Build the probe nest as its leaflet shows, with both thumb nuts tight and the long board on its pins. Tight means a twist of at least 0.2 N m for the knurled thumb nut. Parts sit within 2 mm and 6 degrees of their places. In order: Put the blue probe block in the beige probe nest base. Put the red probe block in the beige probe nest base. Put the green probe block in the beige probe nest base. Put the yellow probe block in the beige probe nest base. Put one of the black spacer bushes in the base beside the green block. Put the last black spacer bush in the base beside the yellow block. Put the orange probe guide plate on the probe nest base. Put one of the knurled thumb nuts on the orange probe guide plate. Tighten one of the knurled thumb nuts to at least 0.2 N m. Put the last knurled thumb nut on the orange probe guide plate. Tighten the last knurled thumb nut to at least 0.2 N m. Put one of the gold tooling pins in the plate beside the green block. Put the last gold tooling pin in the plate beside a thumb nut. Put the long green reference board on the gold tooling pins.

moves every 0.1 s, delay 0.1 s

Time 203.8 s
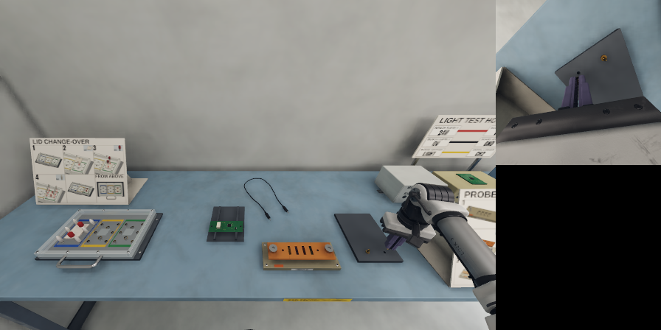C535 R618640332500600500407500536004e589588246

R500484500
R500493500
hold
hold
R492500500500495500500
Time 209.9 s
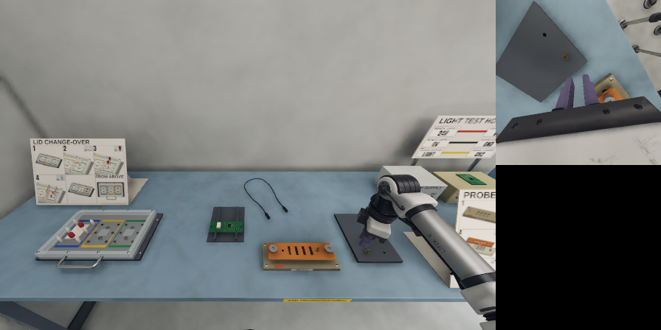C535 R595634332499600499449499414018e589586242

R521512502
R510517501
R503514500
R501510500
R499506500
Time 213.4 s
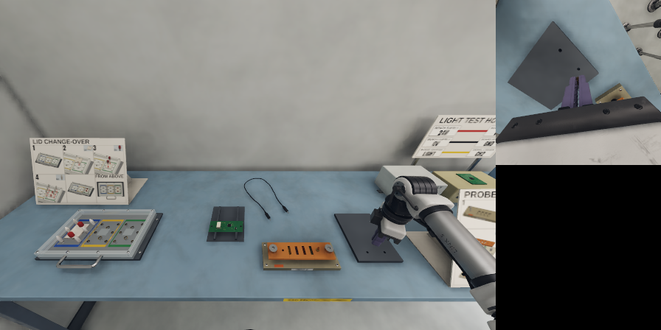C535 R603634332500600500450500414005e589586243

hold
hold
R491500500
R481500500
R468499499
R457499498e500503497
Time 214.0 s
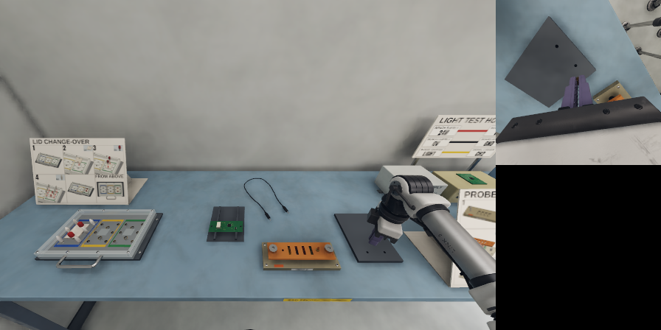C535 R599634332500600500450500414005e589585242

R448498498e500503500
R443498498e500502504
R440497498e500501508
R439498498e500501513
R440498498e500500517
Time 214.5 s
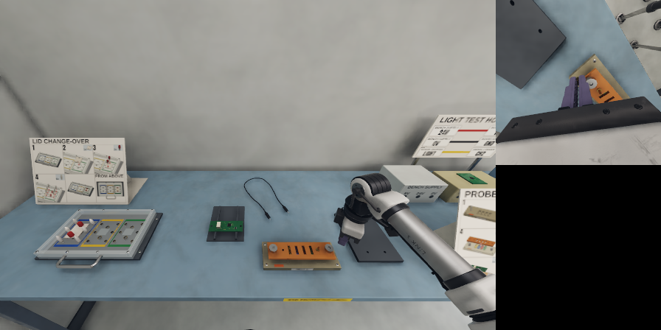C535 R571633331501600500449501414005e589586243

R441498498e499499523
R443498499e499498525
R447498499e497498529
R455498498
R464500498
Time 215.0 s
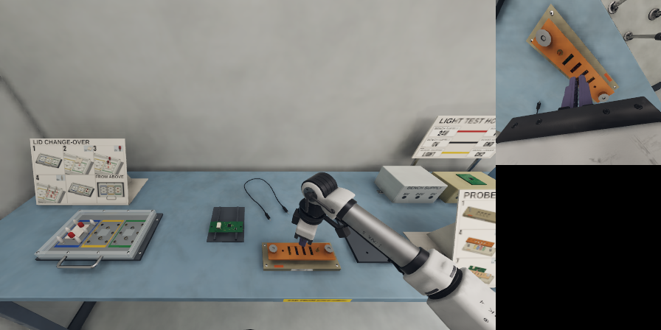C535 R540632331501600500449501414005e588586255

R476503500
R486507500
R494508500
R498507500
R500505500
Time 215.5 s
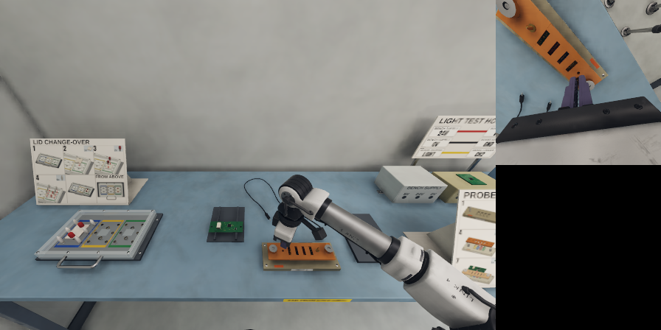C535 R528634330500600500449500414005e587586263

R500503500
hold
hold
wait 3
R499504501
R497508502
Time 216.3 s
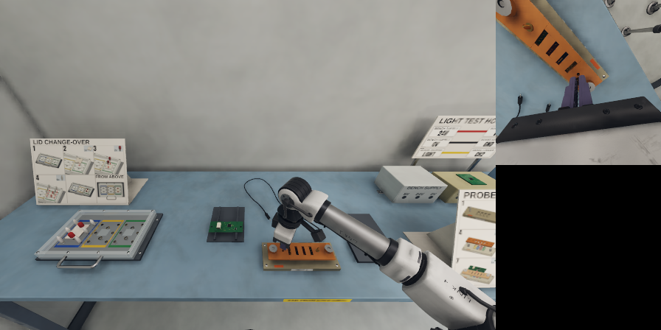C535 R528636330500600500450500414005e587587262

R498508502
R500506500
R502505499
R502504498
R501505499
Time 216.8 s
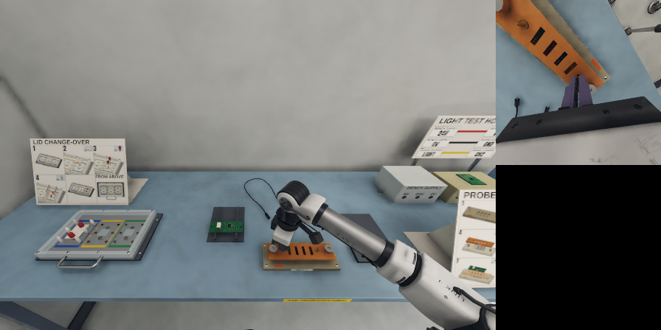C535 R528639331500600500450500414005e587589263

R500505500
R500505500
R500505500
hold
hold
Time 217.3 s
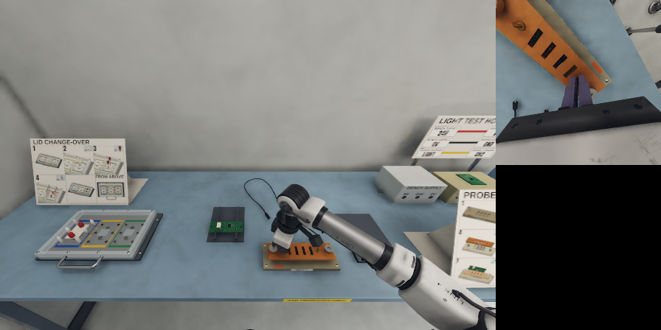C535 R528642330500600500450500414005e587590262

R500502500499500500514
R500502500499500500509
hold
hold
hold
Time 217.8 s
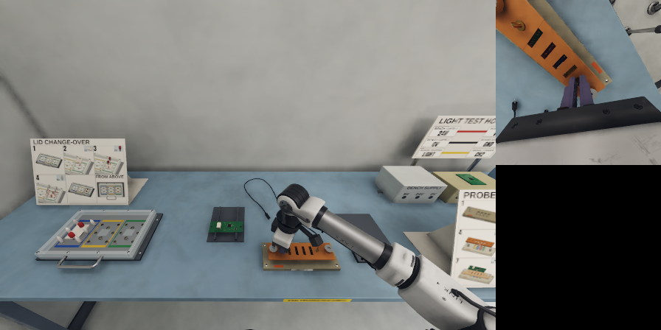C535 R528642330500600500450500414014e587590263

hold
hold
hold
R500491500
R499482501500500500540
R495476503500498500540
